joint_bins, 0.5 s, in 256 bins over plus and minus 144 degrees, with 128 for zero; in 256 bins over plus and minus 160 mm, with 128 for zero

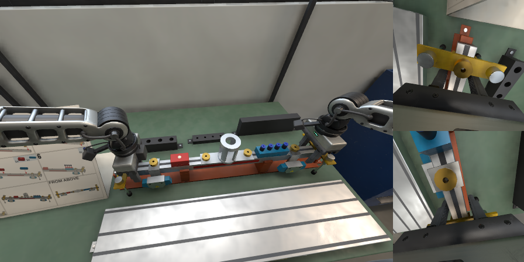R joints 55 78 -71 99 -99 76 -69, 388 -432 65, 1 0 -100, 100 -1 1, 46. L joints 88 40 -110 111 -99 71 -18, 390 147 65, 0 0 -100, 100 0 0, 46. Torso joints 452. Base. Head -7 46. Camera 120 -10 507, 69 -8 -72, -12 -99 0

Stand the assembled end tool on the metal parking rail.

128 128 128 128 128 128 128 1 128 128 128 128 128 128 128 46 128 128 128 128 128 128
